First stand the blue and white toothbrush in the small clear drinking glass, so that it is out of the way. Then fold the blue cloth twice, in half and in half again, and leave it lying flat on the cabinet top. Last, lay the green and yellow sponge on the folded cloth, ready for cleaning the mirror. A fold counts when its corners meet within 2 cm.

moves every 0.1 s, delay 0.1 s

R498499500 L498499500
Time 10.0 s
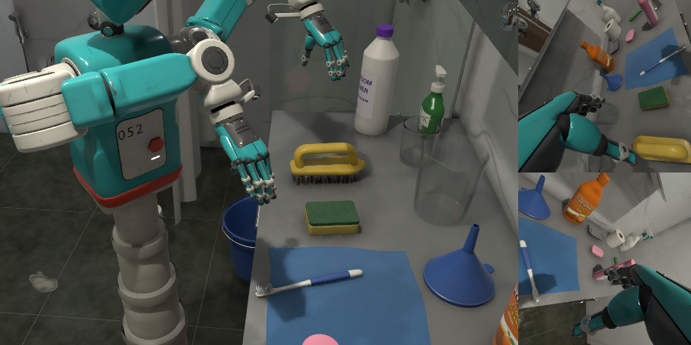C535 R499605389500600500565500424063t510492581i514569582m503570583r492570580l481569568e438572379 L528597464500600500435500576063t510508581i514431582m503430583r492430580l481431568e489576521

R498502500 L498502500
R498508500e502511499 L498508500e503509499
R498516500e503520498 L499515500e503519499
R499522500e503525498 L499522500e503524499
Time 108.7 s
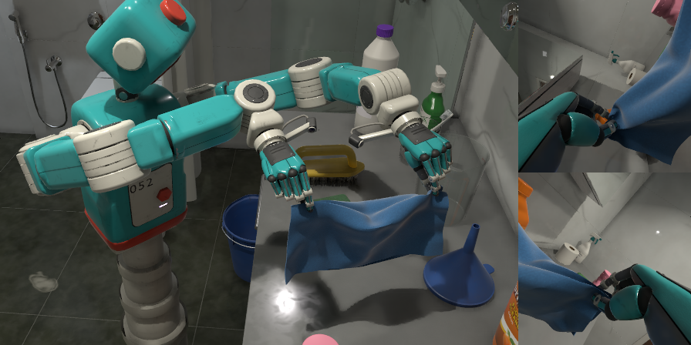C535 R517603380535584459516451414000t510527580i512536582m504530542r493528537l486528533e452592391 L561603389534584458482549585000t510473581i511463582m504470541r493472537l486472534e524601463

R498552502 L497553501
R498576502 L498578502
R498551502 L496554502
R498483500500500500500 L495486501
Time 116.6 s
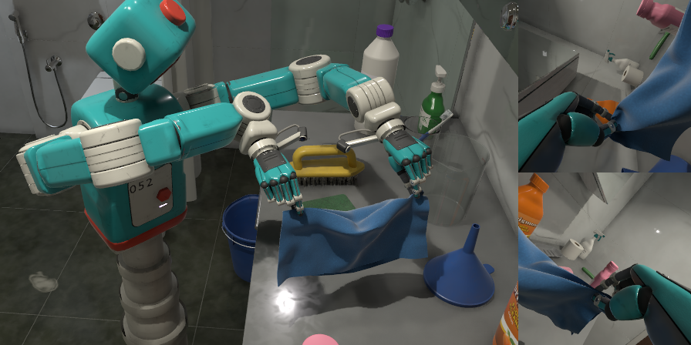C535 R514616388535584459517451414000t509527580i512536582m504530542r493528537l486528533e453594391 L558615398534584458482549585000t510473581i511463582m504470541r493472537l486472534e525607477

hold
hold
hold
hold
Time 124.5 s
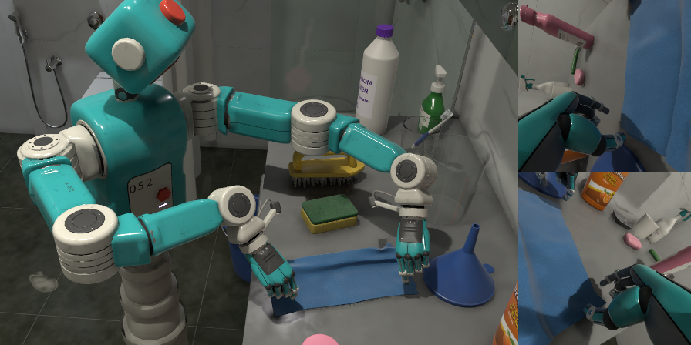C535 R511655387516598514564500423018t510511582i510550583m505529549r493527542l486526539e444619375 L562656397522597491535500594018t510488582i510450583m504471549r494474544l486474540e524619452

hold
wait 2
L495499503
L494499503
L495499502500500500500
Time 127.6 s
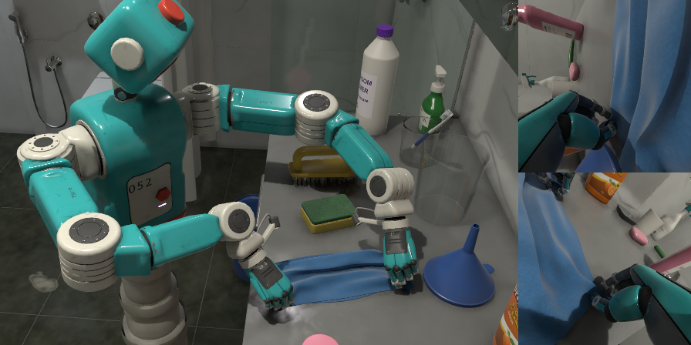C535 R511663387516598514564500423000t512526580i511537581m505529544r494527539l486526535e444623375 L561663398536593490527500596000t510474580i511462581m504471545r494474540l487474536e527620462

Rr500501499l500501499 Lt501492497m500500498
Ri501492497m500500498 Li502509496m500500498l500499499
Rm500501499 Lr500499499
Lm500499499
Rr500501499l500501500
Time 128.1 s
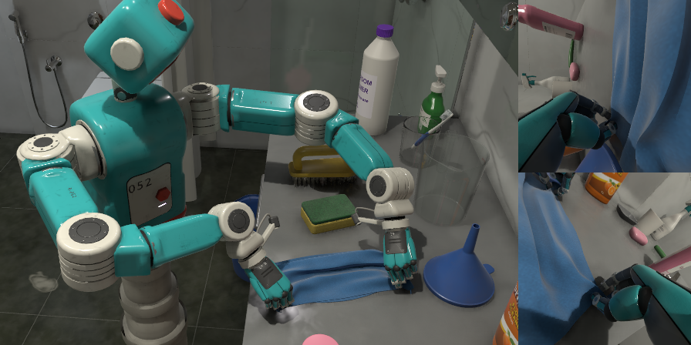C535 R510663387516598514564500423000t512526580i511536581m505530542r494528537l486527534e444623375 L561663398536593490527500596000t510474580i511462581m504471542r494473538l486473534e527620462

hold
Lr500499499
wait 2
R498492502 L498492503l500499500
R497483504t500508497 L499482505
R496478505i501492497 L499477506
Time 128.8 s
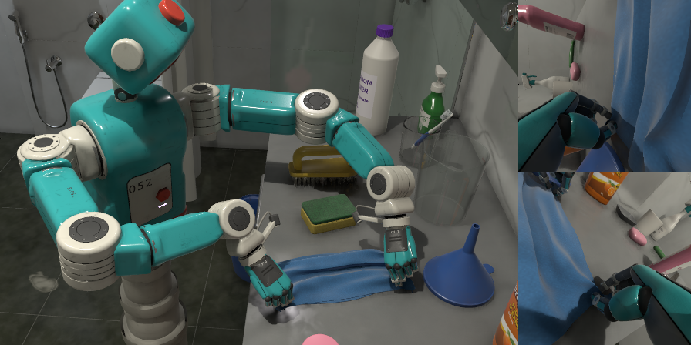C535 R511661387516598513564500423000t511526580i511536581m505530542r494529537l486528534e444623375 L561661399536593490527500596000t510474580i512462581m504471542r494472537l486473534e527620463

R496480504 L497479505
R497487503 L497487504
Rt500509497
R498499500
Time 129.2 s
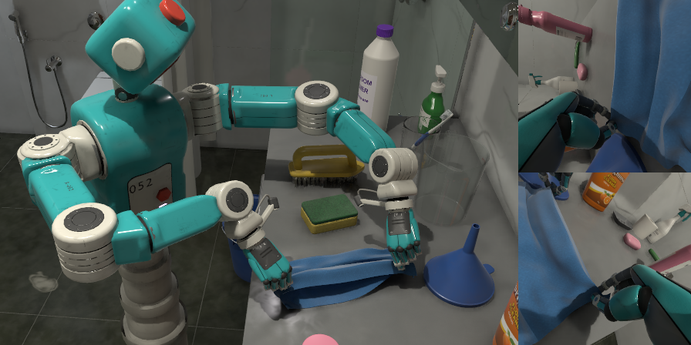C535 R510654389516598513564500423000t511526580i511536581m505530542r494529537l486528534e444618375 L561654400536593490527500596000t510474580i512462581m504471542r494472537l486472534e527616465

Ri502491497 L498499500
Ri502490496
Rt500509496
Rt500510496
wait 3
R498494505
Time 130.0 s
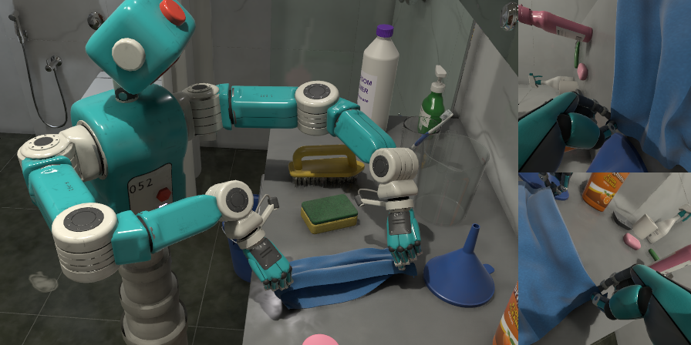C535 R510654389516598513564500423000t512526581i512536582m505530542r494529537l486528534e444618374 L561654400536593490527500596000t510474580i512462581m504471542r494472537l486472534e527616465

R498488510
R497485513
R496486514
R496486512
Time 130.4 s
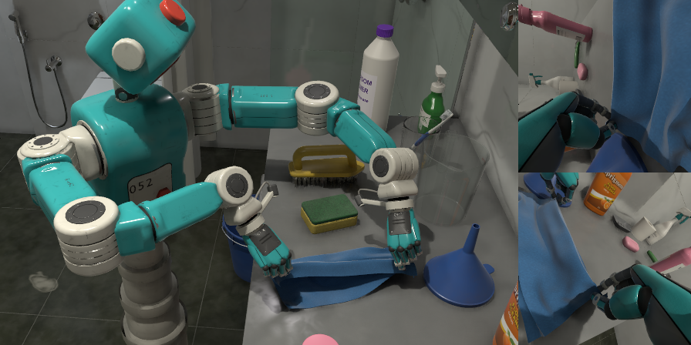C535 R509650393516598513564500423000t512526581i512536582m505530542r494529537l486528534e445616375 L561654400536593490527500596000t510474580i512462581m504471542r494472537l486472534e527616465

R497487509
R498492506
hold
hold
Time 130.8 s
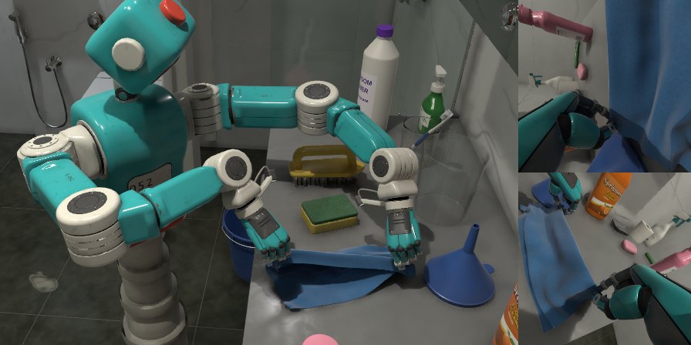C535 R509646396516598513564500423000t512526581i512536582m505530542r494529537l486528534e446613377 L561654400536593490527500596000t509474580i512463581m504471542r494472537l486472534e527616465

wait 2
R502503490500498500500 L497501501
R507507481500496500500 L496502500
R510511477500494499500 L496503500
R510513479500494499500 L496504500
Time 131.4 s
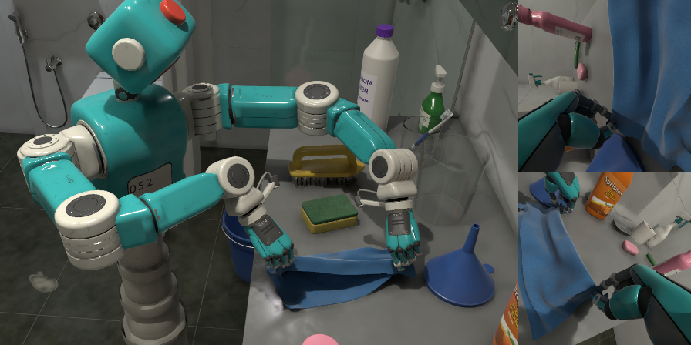C535 R511647392515598514566500425000t512526581i512536582m505530542r494529537l486528534e445615376 L561655400536593490527500596000t509474580i512463581m504471542r494472537l486472534e527616465

R507515484499495500500 L496505500
R503517491499496500500 L496505500
R501517498500496500500 L497504501
R499515503 L497502500
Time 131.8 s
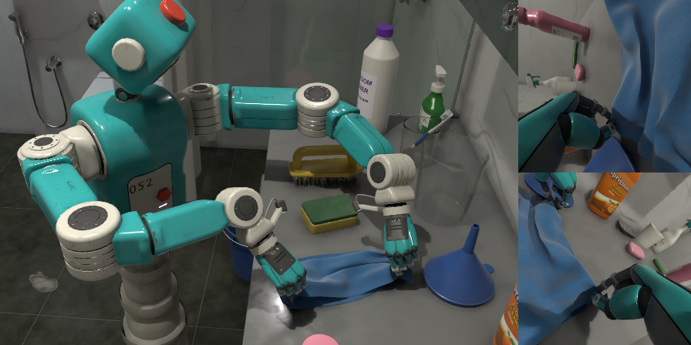C535 R515654385514598514572500431000t512526581i512536582m505530542r494529537l486528534e445619375 L561657400536593490527500596000t509474580i512463581m504471542r494472537l486472534e527617465

R499512506500499499500 L497501500
R500511508 L497502501
R500509508 L497502501
R500508507 L497501500
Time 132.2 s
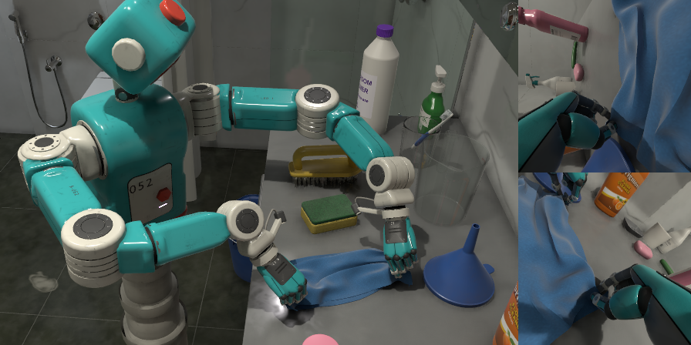C535 R515660387514598515574500432000t512526581i512536582m505530542r494529537l486528534e446622376 L560658400536593490527500596000t509474580i512463581m504471542r494472537l486472534e527618465

hold
R499501502
hold
hold
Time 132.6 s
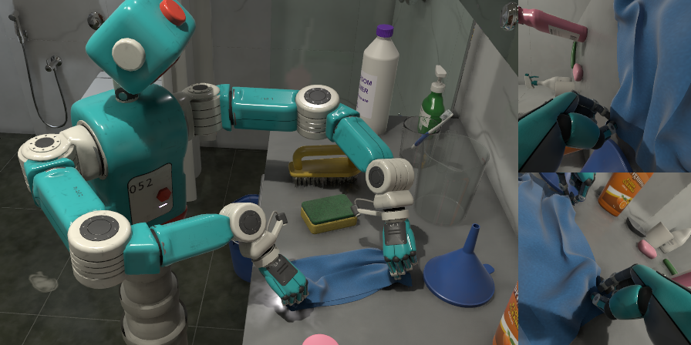C535 R516662389514598515574500432000t512526581i512536582m505530542r494529537l486528534e447623376 L560659399536593490527500596000t509474580i512463581m504471542r494472537l486472534e527618465

hold
hold
L498499500
L499499500
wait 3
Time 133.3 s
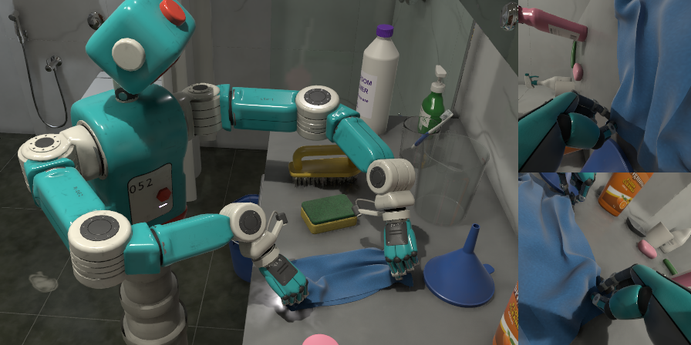C535 R516662389514598515573500432000t512526581i512536582m505530542r494529537l486528534e447623377 L561659399536593490527500596000t510474580i512463581m504471542r494472537l486472534e527618464

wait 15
Rt500508497i501492497r500500501
Rt499499500i499501500m500499503l500500501
Rt498488501i498511501m500499505r500499503l501499504
Rt498484501i498515501r500498505l501498505
Rm499500504
Rm499500503
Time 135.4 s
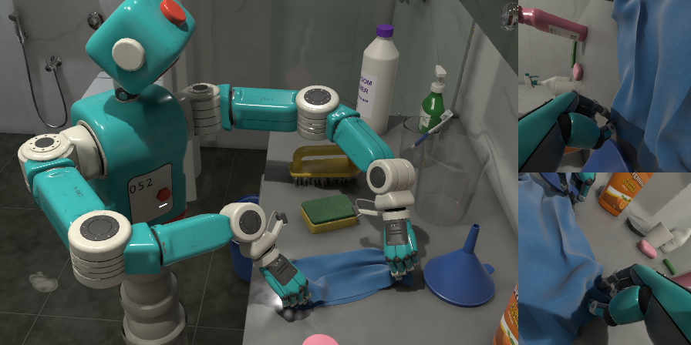C535 R516662389514598515573500432013t510515582i510547583m505529546r494527541l487526538e447623377 L561659399536593490527500596000t510474580i512463581m504471542r494472537l486472534e527618464

Rr500500501l500500501
Rt500499500m500500501r500500501
R498501500
R498503500
R498504501
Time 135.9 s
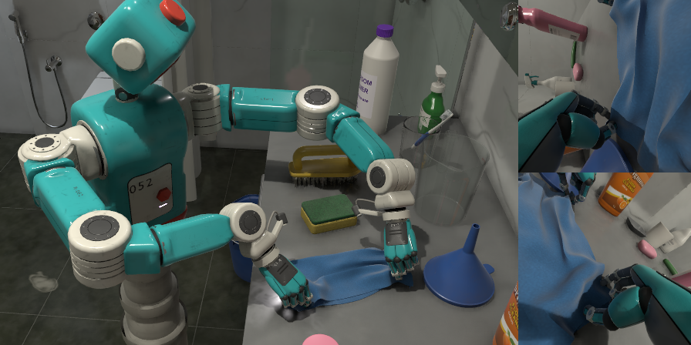C535 R516662389515598515574500432019t510511582i510551583m504529549r494527543l486526540e447623377 L561659399536593490527500596000t510474580i512463581m504471542r494472537l486472534e527618464

R498504501
Rt500503500i499496500
Rt500505500i500495500
Rt501511498i501489498m500500498r500500499l500500499
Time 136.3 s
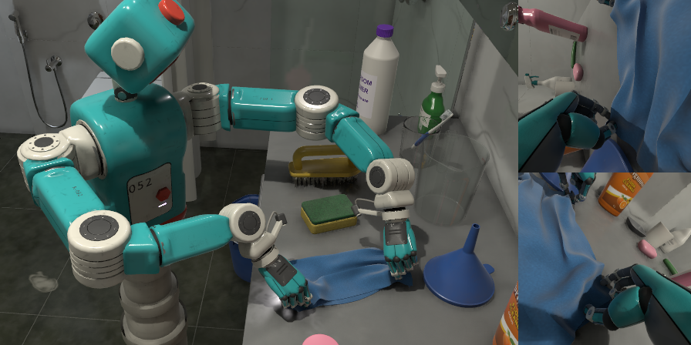C535 R516662389515598515573499432019t510511582i510551583m504529549r494527543l486526540e447624377 L560659399536593490527500596000t510474580i512463581m504471542r494472537l486472534e527618464

Rt501515497i502485496r500500498l500500498
Rt500513497i501487497m500500498
Rt500509498i501491498m500500498r500500498
Rt499506499i500494499m500500498l500500498
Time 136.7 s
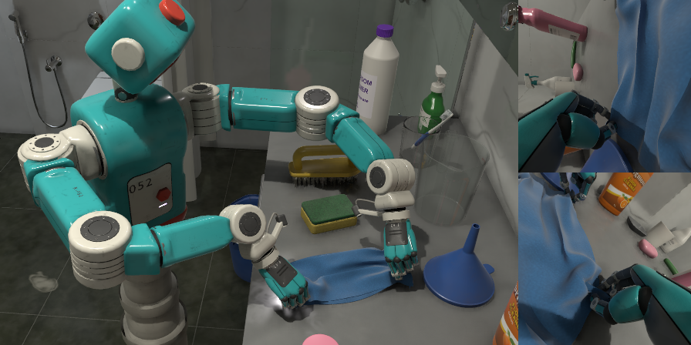C535 R516663389515598515573500432000t512524579i512537580m504529547r494527541l486526538e447624377 L561659399536593490527500596000t510474580i512463581m504471542r494472537l486472534e527618464

Rt499506499m500500498r500500498
Rt499507498i500494498m500500498
Ri501493498m500500498r500500498l500500498
R498502500t500507498m500500498
Rm500500498
Rt499508497i501492497r499501499l500501499
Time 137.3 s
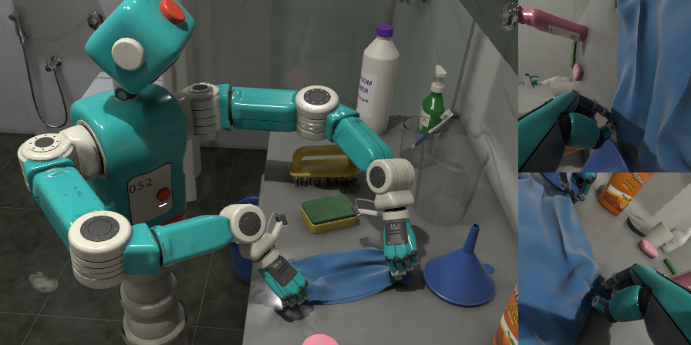C535 R516663389515598515573500432000t512525580i511536581m504529543r494527538l486526535e447624377 L561659399536593490527500596000t510474580i512463581m504471542r494472537l486472534e527618464

Rm500501499
Rt500509497
Rr500501499l500501500
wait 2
R496491504500502501500 L498492502
R494479507500503501500 L499484504500501500500
R492469512500505500500i502491497 L497477507499503500500
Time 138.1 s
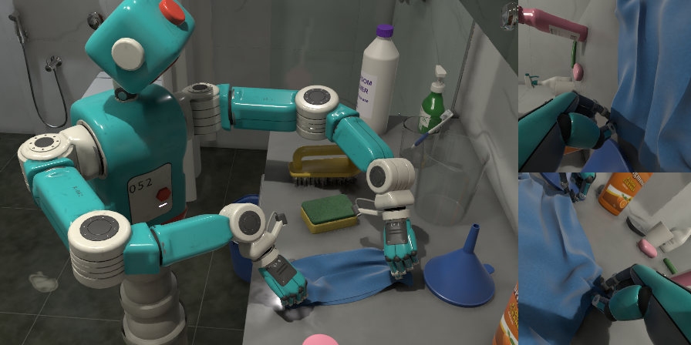C535 R515662389514598515573500431000t512526580i511537581m504530542r493528537l486527534e447623377 L561658399536593490527499596000t510474580i512463581m504471542r494472537l486472534e527618464

R490465515500507499500t500509497 L495473509499504500500
R488464521500508500500 L494469511500504500500
R487465525500509500500t500510496i501490496 L492466511500505500500e498485506
R486467528500510500500 L491466511500505499500
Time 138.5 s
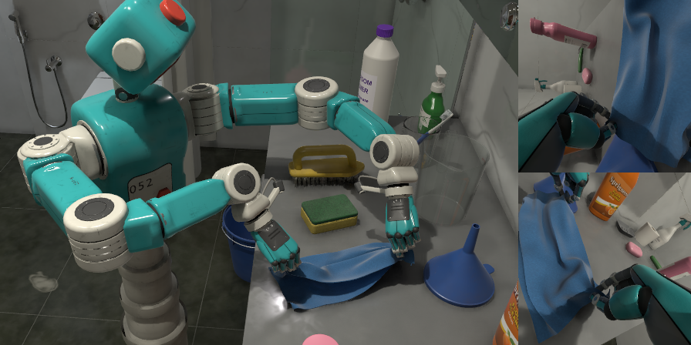C535 R512648395516598514566500425000t512526581i512536582m504530542r493528537l486527534e448615377 L560647402535593488532500595000t510474580i512463581m504471542r494472537l486472534e527614468

R486469527500509500500t499511496 L491468511500505499500
R489475522500507500500 L492475510500504500500
R492482515500505500500 L494484507500503500500
R495490507i500489495 L496492503
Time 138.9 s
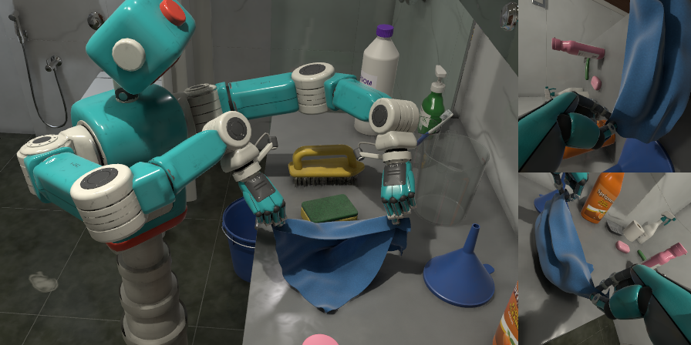C535 R507635406517598511556500417000t512526581i512536582m504530542r493528537l486527534e451607382 L557634407534593485539500592000t510474580i512463581m504471542r494472537l486472534e526609472

L498497501
Rt500511495
hold
hold
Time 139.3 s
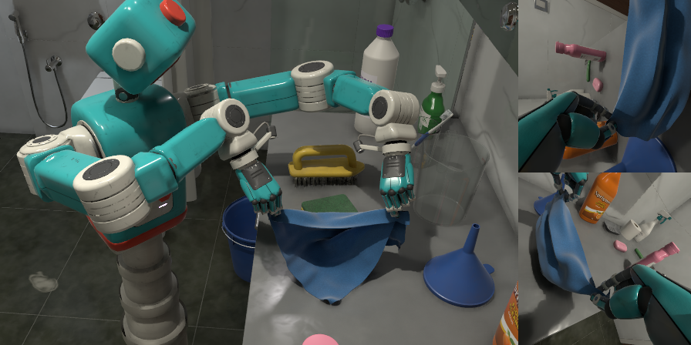C535 R507633408517598511554500416000t511526581i511536582m504530542r493528537l486527534e452605383 L557632407534593485540500592000t510474580i512463581m504471542r494472537l486472534e526608472

hold
hold
hold
hold
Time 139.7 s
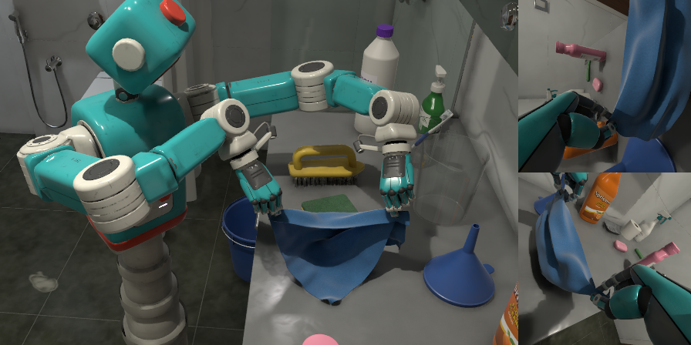C535 R507633408517598511554500416000t511526581i511536582m504530542r493528537l486527534e452605383 L557632408534593485540500592000t510474580i512463581m504471542r494472537l486472534e526609472

hold
hold
hold
hold
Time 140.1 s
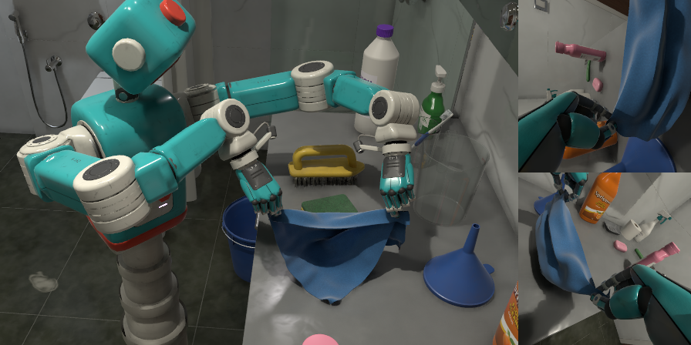C535 R507633408517598511554500416000t511526581i511536582m504530542r493528537l486527534e452605383 L557633408534593485540500592000t510474580i512463581m504471542r494472537l486472534e526609472

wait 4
R496498495 L495498502500497502500
R494497488500499500500 L491498503501493504500
R491497482499498499500 L488497504501488506500
R489497478498497499500 L485496505502485508500
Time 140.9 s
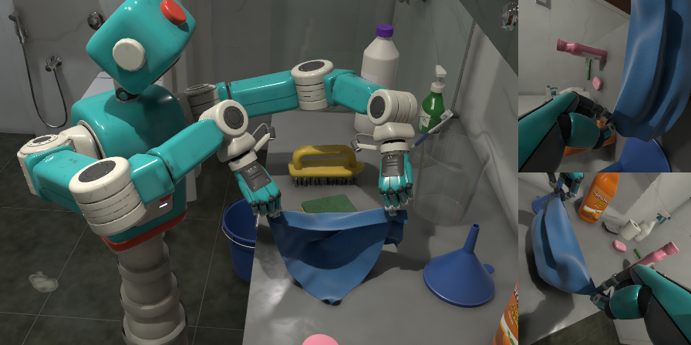C535 R506632405517598511555500416000t511526581i511536582m504530542r493528537l486527534e450605382 L556632408532594487535501594000t510474580i512463581m504471542r494472537l486472534e526608473

R489497475498497499500 L483497506502484509500
R490497473498497498500 L482497507502484509500
R491497474498497498500 L481497507502483509500
R492497476498497498500 L480498506501483510500
